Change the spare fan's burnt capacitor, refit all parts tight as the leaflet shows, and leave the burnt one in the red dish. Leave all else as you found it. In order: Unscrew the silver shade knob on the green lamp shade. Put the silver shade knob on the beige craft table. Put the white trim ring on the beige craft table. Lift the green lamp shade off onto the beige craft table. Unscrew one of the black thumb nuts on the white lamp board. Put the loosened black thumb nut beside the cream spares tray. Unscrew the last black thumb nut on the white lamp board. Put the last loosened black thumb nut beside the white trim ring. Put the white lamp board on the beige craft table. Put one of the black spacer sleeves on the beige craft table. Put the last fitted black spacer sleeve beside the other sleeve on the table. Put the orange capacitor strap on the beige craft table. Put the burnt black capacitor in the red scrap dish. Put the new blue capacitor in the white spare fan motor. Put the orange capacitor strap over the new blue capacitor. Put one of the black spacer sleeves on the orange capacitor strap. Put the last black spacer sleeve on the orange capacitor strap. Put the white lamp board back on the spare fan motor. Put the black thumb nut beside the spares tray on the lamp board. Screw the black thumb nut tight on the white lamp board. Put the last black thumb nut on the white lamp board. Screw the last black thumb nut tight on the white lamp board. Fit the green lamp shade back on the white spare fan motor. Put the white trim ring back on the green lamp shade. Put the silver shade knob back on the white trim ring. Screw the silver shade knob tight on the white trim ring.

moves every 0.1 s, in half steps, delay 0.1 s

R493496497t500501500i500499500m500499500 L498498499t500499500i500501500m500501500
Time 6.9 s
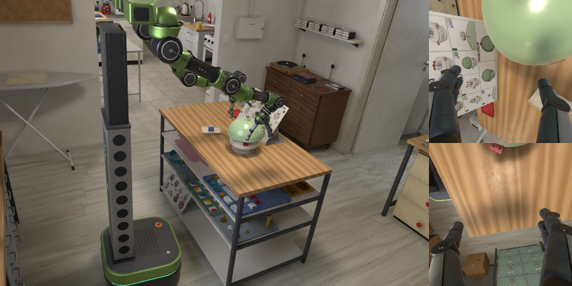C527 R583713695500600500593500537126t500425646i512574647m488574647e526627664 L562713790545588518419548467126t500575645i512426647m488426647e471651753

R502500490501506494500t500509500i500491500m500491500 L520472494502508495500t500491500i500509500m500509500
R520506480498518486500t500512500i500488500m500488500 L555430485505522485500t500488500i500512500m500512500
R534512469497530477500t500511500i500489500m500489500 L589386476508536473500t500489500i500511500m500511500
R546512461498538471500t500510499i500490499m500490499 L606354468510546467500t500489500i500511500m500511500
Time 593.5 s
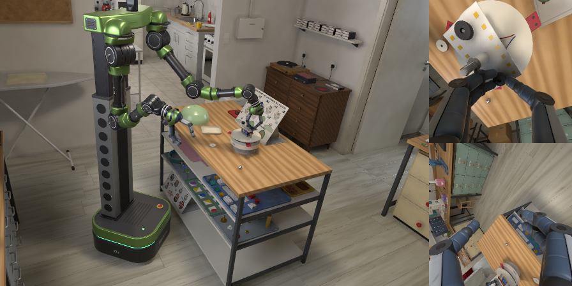C527 R480688623555578471425562522072t500455645i512544647m488544647e383702692 L579722748493600501600507494014t500517644i512486646m488485646e483677774

L497498503500370500500t500503500i500497500m500497500
L497498503500352500500i500497500m500497500
L499496502502346499500
L499496502502344499500
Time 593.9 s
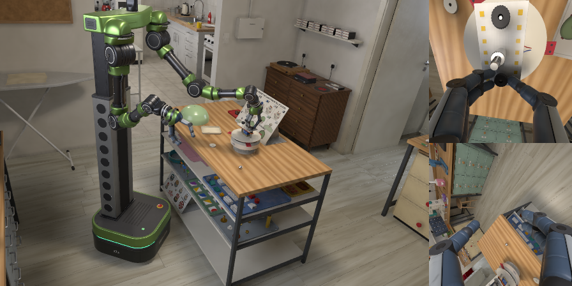C527 R480688623555578471425562522072t500455645i512544647m488544647e383702692 L579722748493600495582509557021t500521645i512483646m488482646e486673770

L499496502504344499500t500500499
L499496502504352499500
L497496505504392499500
L498494507504438499500
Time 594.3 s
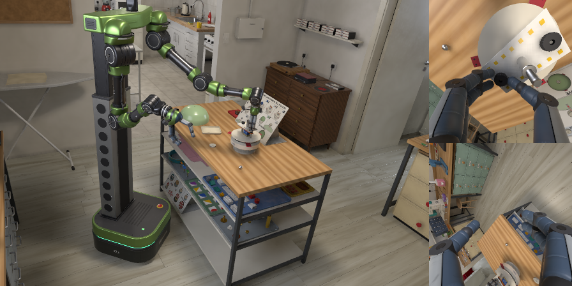C527 R480688623555578471425562522072t500455645i512544647m488544647e383702692 L579722748499600492514508599022t500521644i512482646m488482646e495661765

L495496505t500500501i500499500m500498500
Li500497500
Lt500501501i500497501m500498500
Lm500498500
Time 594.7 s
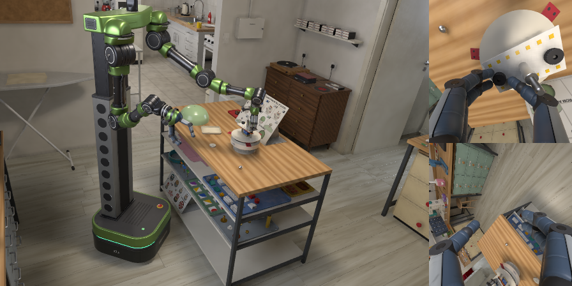C527 R480688623555578471425562522072t500455645i512544647m488544647e383702692 L579722749500600493496507600023t500521645i512481646m488480646e498654764

Lt500497501i500503501m500504501
Li500504500m500504500
L496498501500502500500t500496500i500505500m500505500
L496498501500504500500t500497499i500503499m500503499
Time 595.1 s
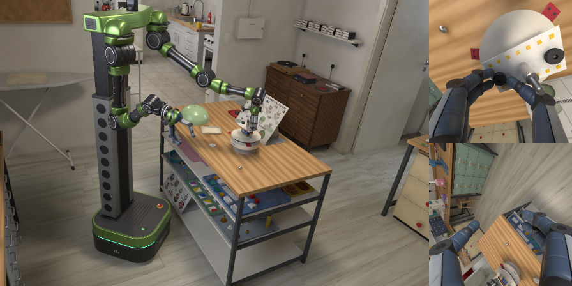C527 R480688623555578471425562522072t500455645i512544647m488544647e383702692 L579722748500600493496507600019t500519646i512482647m488482647e498654764

Lt500489496i500509497m500509497
L497498503500504500500t500482492i500514495m500514495
L497496503500512500500t500481491i500515494m500515494
L498496501498550501500t500482492
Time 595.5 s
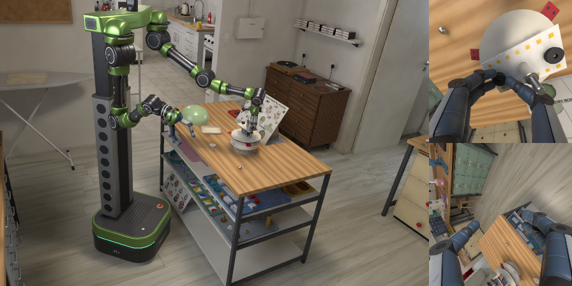C527 R480688623555578471425562522072t500455645i512544647m488544647e383702692 L579722749500600493498507600013t500516644i512485646m488485646e498655764

L498496501498594501500t500483493i500514495
L498496501500628500500m500513495
L498496501499646498500
L498496499501652498500
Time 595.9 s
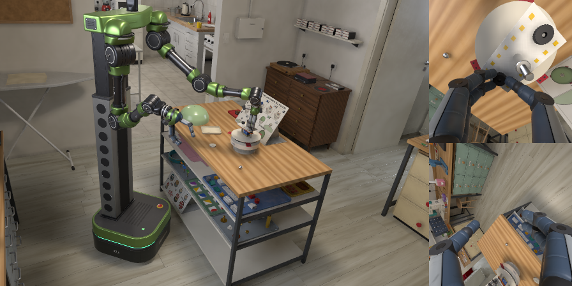C527 R480688623555578471425562522072t500455645i512544647m488544647e383702692 L579722748496600493544508589013t500516644i512486646m488486646e493663766

L498496499501654498500
L498496499499654498500t500484493i500512495m500512495
L498496501499646496500i500511496m500511496
L498496501499608496500t500485494i500510496m500510496
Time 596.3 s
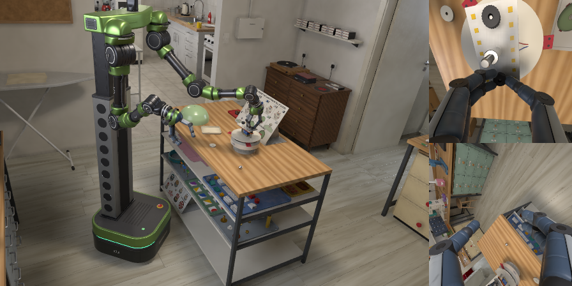C527 R480688623555578471425562522072t500455645i512544647m488544647e383702692 L579722748491600498596509528013t500516645i512486646m488486646e485674771

L496496501499564496500
hold
hold
hold
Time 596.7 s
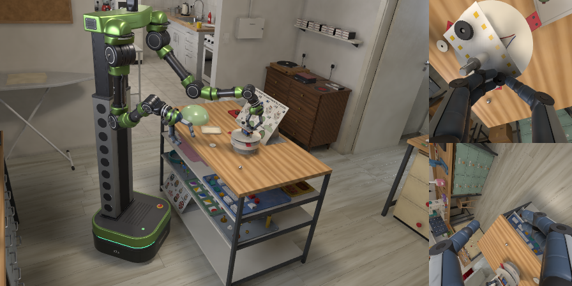C527 R480688623555578471425562522072t500455645i512544647m488544647e383702692 L579722748493600501599507491013t500516645i512486646m488486646e483677774

hold
L497498503498498501500t500489496i500508497m500507497
L497498503500488500500t500496499i500503499m500503499
L497498503500448500500t500501500i500499500m500499500
L495498503500404500500t500502500i500498500m500498500
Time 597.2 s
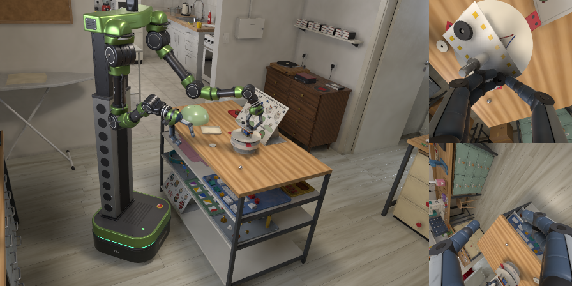C527 R480688623555578471425562522072t500455645i512544647m488544647e383702692 L579722748493600501599507492014t500517645i512486646m488486646e483677774

L497498505500370500500t500503500i500497500m500497500
L497498505500354500500i500496500m500497500
L499496502502348499500t500501499
L499496502502346499500m500498500
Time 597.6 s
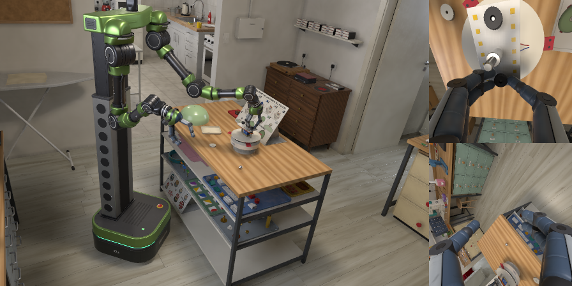C527 R480688623555578471425562522072t500455645i512544647m488544647e383702692 L579722748492600496587509548021t500521645i512483646m488483646e486673770

L499496502504344499500
L499496502504352499500t500501500i500498500m500498500
L497494505504392499500t500501501i500498500m500498500
L496494507504436499500t500501501i500498500m500498500
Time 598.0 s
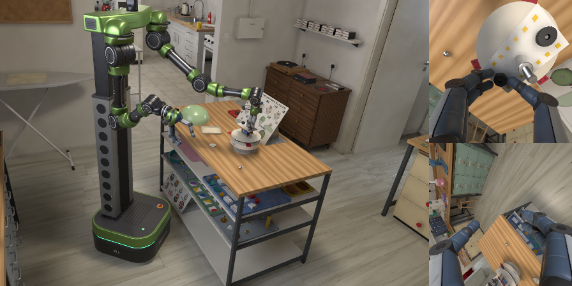C527 R480688623555578471425562522072t500455645i512544647m488544647e383702692 L579722748498600492523509597023t500521644i512481646m488481646e495661766

L495496505t500501501
hold
hold
hold
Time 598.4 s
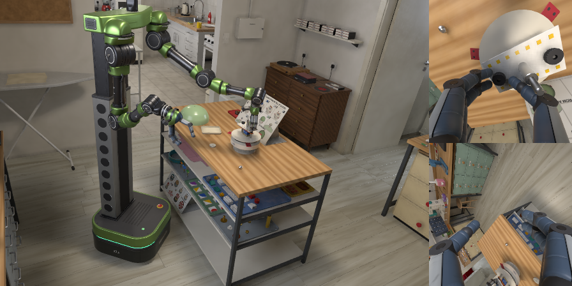C527 R480688623555578471425562522072t500455645i512544647m488544647e383702692 L579722749500600493495507600026t500523645i512479646m488479646e498654764

L498498501500502500500t500496500i500503500m500503500
L498498501500504500500t500495500i500504500m500504500
Lt500495500
L496498501500504500500t500496500i500504500m500504500
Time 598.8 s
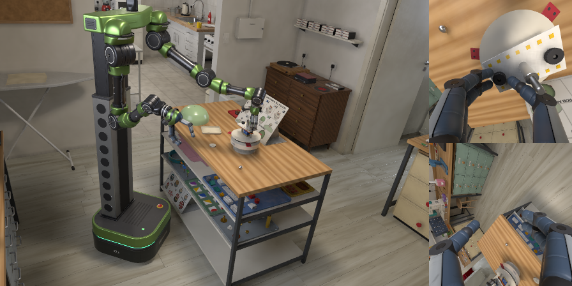C527 R480688623555578471425562522072t500455645i512544647m488544647e383702692 L579722749500600493496507600022t500520646i512481646m488481646e499654764

L496498501500504500500t500497499i500501500m500501500
L496498501500512500500t500488495i500508497m500508497
L498498501498550501500t500480490i500515494m500514494
L498498501498594501500t500479490i500516494m500515494
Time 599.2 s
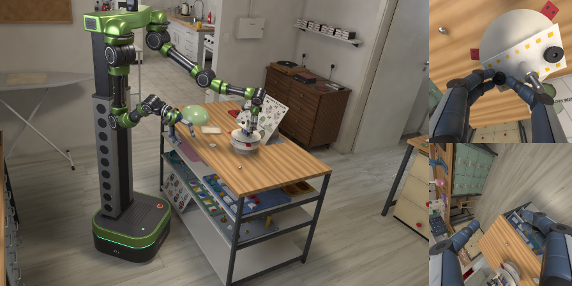C527 R480688623555578471425562522072t500455645i512544647m488544647e383702692 L579722749500600493499507600016t500517645i512483646m488484646e498654764

L498496501499628498500i500516494
L498496499499646498500
L498496499501652498500
L496496501501654498500
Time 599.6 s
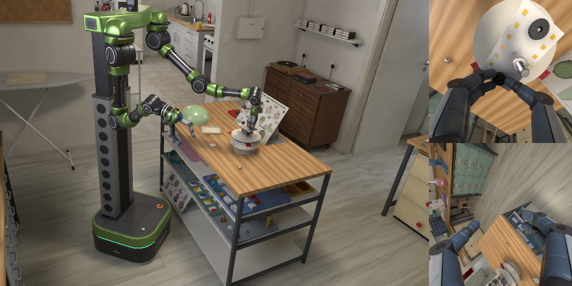C527 R480688623555578471425562522072t500455645i512544647m488544647e383702692 L579722748495600493553508585013t500515644i512484646m488486645e491666767

L496496501501656498500
L496496501499648496500
L496496501499608496500
L497496503499564496500
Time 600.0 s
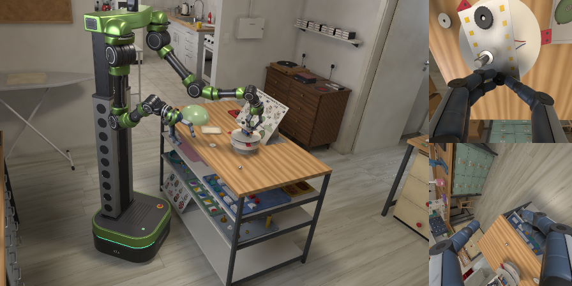C527 R480688622555578471425562522072t500455645i512544647m488544647e383702692 L579722748491600499598509518012t500515644i512485646m488486645e484675772

hold
hold
hold
hold
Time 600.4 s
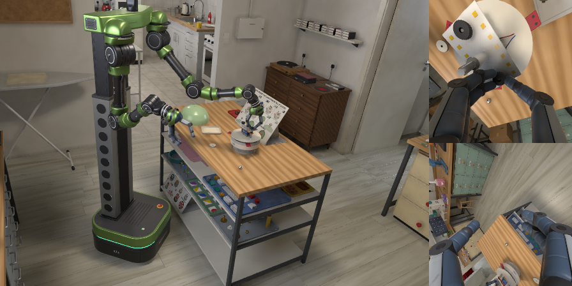C527 R480688622555578471425562522072t500455645i512544647m488544647e383702692 L579722747493600501599507491012t500515644i512485646m488486645e483677774

L497496505500498500500t500486494i500511496m500509497
L497496505500488500500t500495498i500504499m500503499
L495496505500448500500t500501500i500499500m500499500
L495498505500404500500t500502500i500498500m500498500
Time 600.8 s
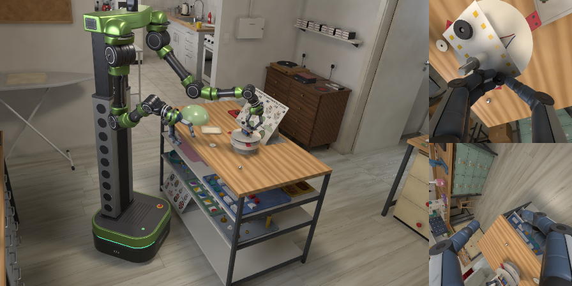C527 R480688622555578471425562522072t500455645i512544647m488544647e383702692 L579722747493600501600507494014t500516644i512484646m488485645e483677774

L496498507500370500500t500502500i500496500m500497500
L498498507500352500500
L499498504501346498500m500498500
L501496502504346499500t500500499
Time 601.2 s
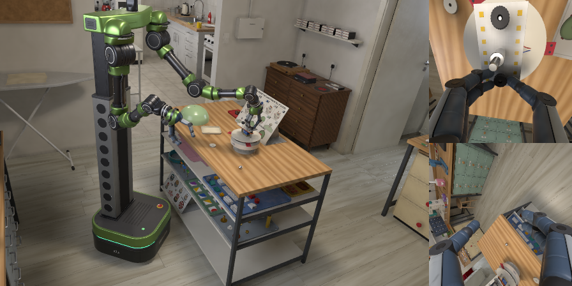C527 R480688623555578471425562522072t500455645i512544647m488544647e383702692 L579722748493600495582509557021t500520645i512481646m488482646e486673770

L499496502504344499500
L499494502504352499500
L495494505504392499500t500501500m500499500
L496494507504438499500
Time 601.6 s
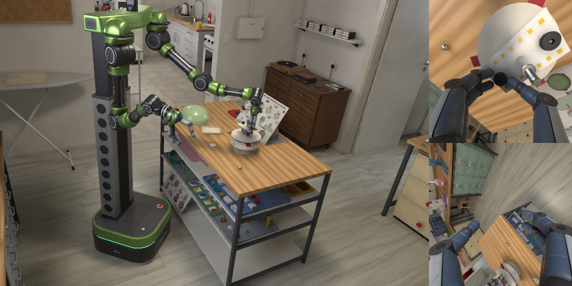C527 R480688623555578471425562522072t500455645i512544647m488544647e383702692 L579722748499600492514508599022t500520644i512480646m488482646e495661765

Lt500501501
Lt500502501i500499500m500498500
Lm500498501
Li500498501m500498501
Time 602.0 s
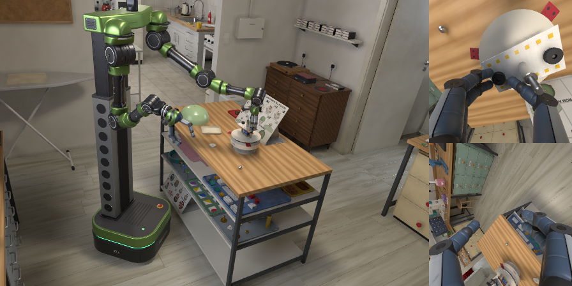C527 R480688623555578471425562522072t500455645i512544647m488544647e383702692 L579722749500600493496507600024t500521645i512480646m488480646e498654764

Lt500497501i500503501m500502501
Li500504500m500504500
L498498501500502500500t500496500i500506500m500505500
Lt500499500i500502500m500501500
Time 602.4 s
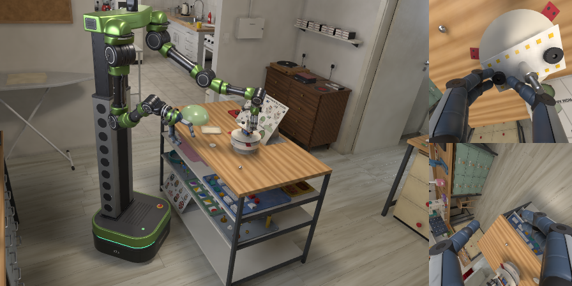C527 R480688623555578471425562522072t500455645i512544647m488544647e383702692 L579722749500600493496507600020t500519646i512481647m488482647e498654764

L496498501500504500500t500493497i500506498m500504498
L496498501500504500500t500486494i500511495m500510496
L496498501500512500500t500488495i500511496m500509497
L498498501498550501500t500490496m500507498
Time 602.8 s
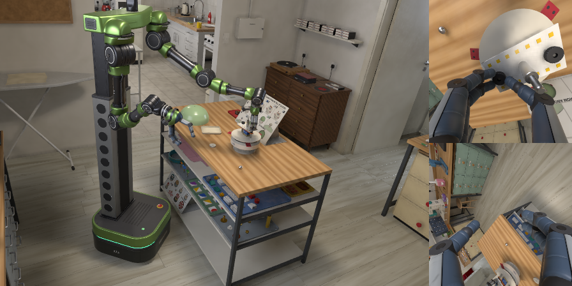C527 R480688623555578471425562522072t500455645i512544647m488544647e383702692 L579722749500600493498507600014t500516644i512484646m488485645e498654764

L498498501498594501500t500487495i500512496m500509497
L498498501498628501500m500508497
L498496501499646498500t500485494i500514495m500510497
L498496501501652498500t500483493i500515494m500511496
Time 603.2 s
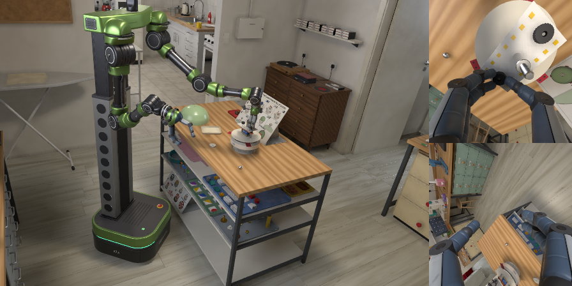C527 R480688623555578471425562522072t500455645i512544647m488544647e383702692 L579722748496600493544509589013t500516644i512484646m488486645e493663766

L496498501501654498500t500481491i500516493m500513495
L496498501501654498500
L496496501499646496500t500482492i500515494m500512495
L499496502499608496500
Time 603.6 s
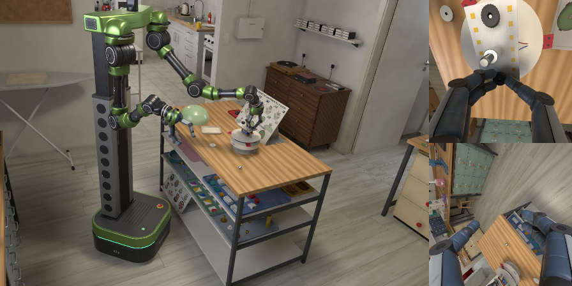C527 R480688622555578471425562522072t500455645i512544647m488544647e383702692 L579722748491600499596509527012t500516644i512485646m488487645e485674771

hold
hold
hold
hold
